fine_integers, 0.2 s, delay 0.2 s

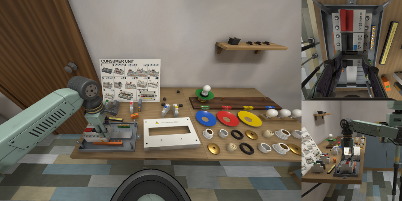R 516 220 77, 0 0 -100, 100 -1 0, 44. Base. Head 0 42. Camera 240 0 515, 74 0 -67, 0 -100 0
51597,22048,7702,22286,22115,68,4426,0,0,0,14,7337

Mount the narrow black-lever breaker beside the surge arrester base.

51602,22050,8201,22288,22120,67,5644,-9,-7,1,5,7336
